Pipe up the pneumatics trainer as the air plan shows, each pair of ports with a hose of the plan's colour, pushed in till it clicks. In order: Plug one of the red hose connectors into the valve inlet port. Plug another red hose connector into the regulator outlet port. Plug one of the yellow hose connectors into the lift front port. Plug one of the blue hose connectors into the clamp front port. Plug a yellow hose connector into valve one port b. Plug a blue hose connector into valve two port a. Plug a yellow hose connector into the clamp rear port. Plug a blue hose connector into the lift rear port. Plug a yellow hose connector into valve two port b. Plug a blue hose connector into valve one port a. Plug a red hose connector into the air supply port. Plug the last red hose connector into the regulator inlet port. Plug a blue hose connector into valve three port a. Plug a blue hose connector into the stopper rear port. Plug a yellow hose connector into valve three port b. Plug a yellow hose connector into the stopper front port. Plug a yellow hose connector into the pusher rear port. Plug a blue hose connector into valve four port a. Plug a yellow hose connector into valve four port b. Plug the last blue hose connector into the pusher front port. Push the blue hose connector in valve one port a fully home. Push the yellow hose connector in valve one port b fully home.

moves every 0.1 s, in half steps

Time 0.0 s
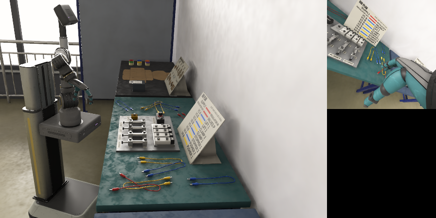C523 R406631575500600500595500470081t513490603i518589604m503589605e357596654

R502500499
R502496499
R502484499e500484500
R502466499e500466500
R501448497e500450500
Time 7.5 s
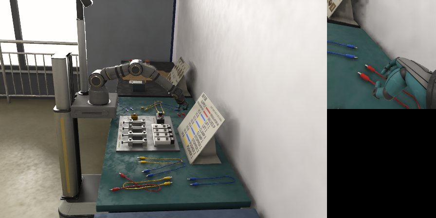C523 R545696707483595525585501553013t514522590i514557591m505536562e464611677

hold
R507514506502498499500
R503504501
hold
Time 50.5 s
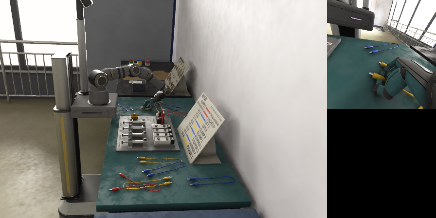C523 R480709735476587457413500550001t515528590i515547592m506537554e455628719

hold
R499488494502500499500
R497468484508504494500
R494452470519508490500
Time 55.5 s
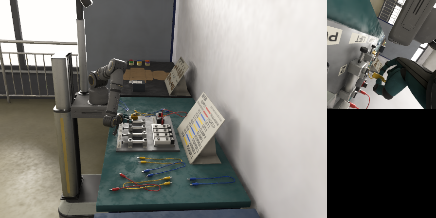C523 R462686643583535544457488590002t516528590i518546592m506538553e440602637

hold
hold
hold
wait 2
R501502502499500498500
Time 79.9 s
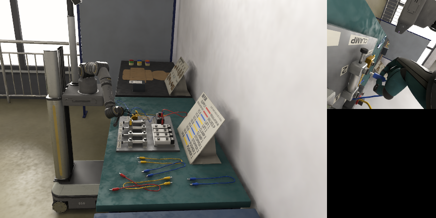C523 R459687665581541541458493591002t515528590i516546592m505538553e408617677

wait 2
R500500500
R499500498
R498502496
R498504496
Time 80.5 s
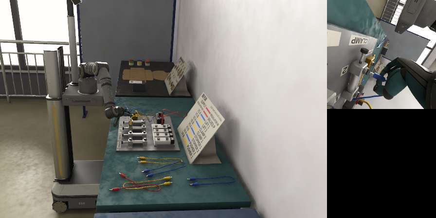C523 R459687665581541541458492591002t515528590i516546592m505538553e408617677

R499506498
R500506500
R501506502
R501506502
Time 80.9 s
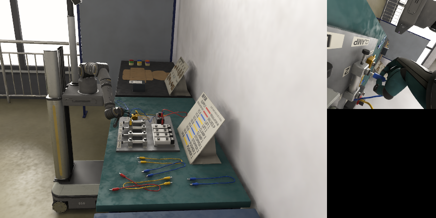C523 R459688665581541541458492591002t515528590i516546592m505538553e408618677

hold
Rt502509496
hold
Rt502510496i502490494
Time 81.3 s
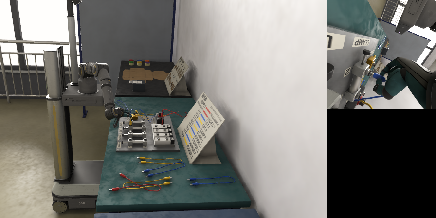C523 R459688665581541541458492591002t515528590i516546592m505538553e408618677

Rt502513494i502488492
Rt502514493i503486491
Rt503516492i504485490
R502504499t503520489i504482486
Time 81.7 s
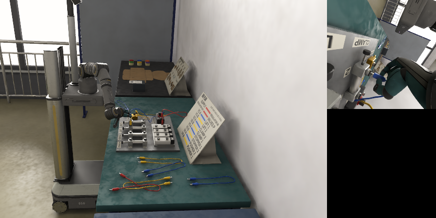C523 R459688665581541541458492591002t515528590i516546592m505538553e408618677

R502508499t503521488
R500512500i504481486
R501514502
R501516502
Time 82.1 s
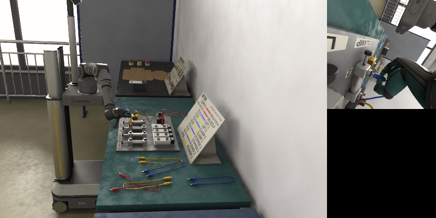C523 R459689665581541541458492591001t514529590i516546592m505538553e408619676

R500518500
R502518499
hold
hold
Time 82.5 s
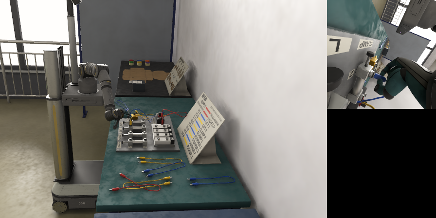C523 R459691665581541541458492591001t513529590i516546592m505538553e408621676

hold
hold
R500504500
R500500500
R500496500
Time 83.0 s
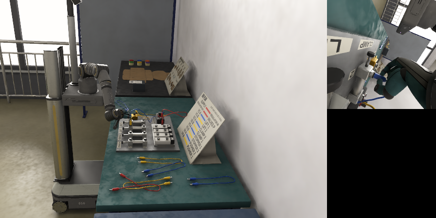C523 R459691665581541541459492591001t514529590i516546592m505538553e408621676

R502494499
hold
hold
Rt504517490i503484488
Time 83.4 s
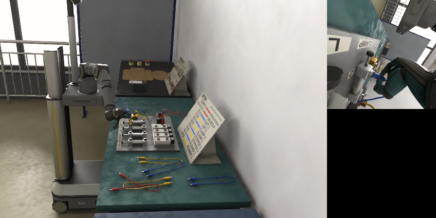C523 R459691665581541541459492591001t515529590i516546592m505538553e408620676

Rt503512494i502487492m500500499
Rt503515492i503486490
Rt503514492
Rt502510496i502490494
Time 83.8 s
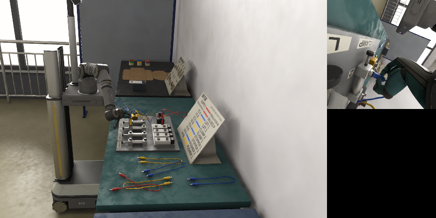C523 R459691665581541541458492591001t516528591i516546592m505538552e408620676

Rt502512494i502488492
Rt501510495i502490494
Rt501504498i501496498
Rt500499500i499500500
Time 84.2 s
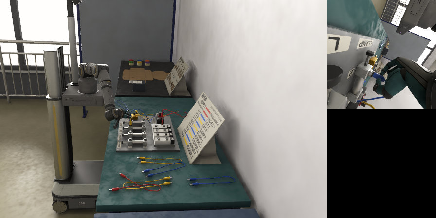C523 R459690665581541541458492591002t516528591i516547592m505538552e408620676

Rt500499500i499501500
Rt500498500i499501500
Rt500498499i500502499
Rt499495500i499507499m500499502
Rt499493500i499511498m500498506
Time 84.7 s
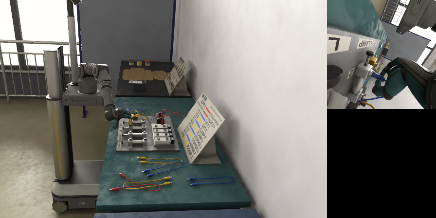C523 R459690665581541541459492591009t516523591i515552592m505538553e408620676

Rt498496500i499508499m500499507
Rt499499500i500504500m500499507
Ri500500501m500500505
hold
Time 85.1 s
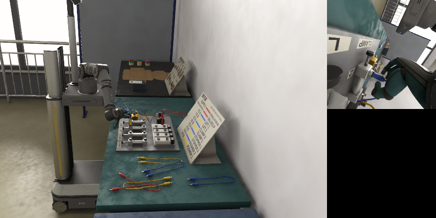C523 R459690665581541541458492591014t514521591i514558592m505536561e408620676

Rm500500502
hold
R500500500
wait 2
R482480493
R467458484
R456428479498504505500
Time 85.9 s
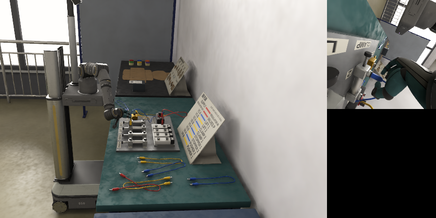C523 R457688664581541541458492591013t514521591i514557592m505536562e408618676

R457414481496510510500
R471420493492518521500
R486438504488526529500
R498458516488530533500
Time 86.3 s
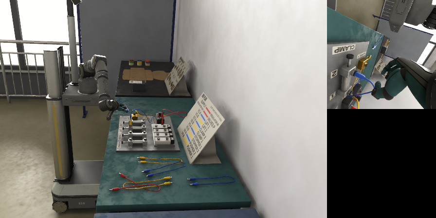C523 R452677661580550533466493594013t514521591i514557592m505536562e405605680

R506470524488532538500
R508476529490534539500
R511482532491534541500
R513486536493534540500
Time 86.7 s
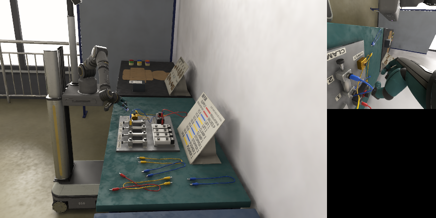C523 R453673665573566515485493599013t514521591i514557592m505536562e405593689

R515490539494534542500
R517494545496534541500
R518496547498534542500
R519500550500534541500
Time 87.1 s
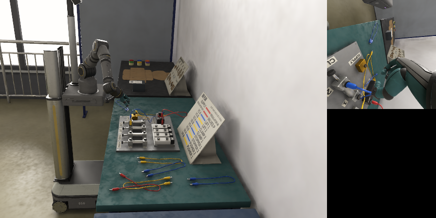C523 R455673671558581501505495600013t514521591i514557592m505536562e404585699

R520502552503534542500
R519506555505534542500
R521510554506534541500
R522512556508534540500
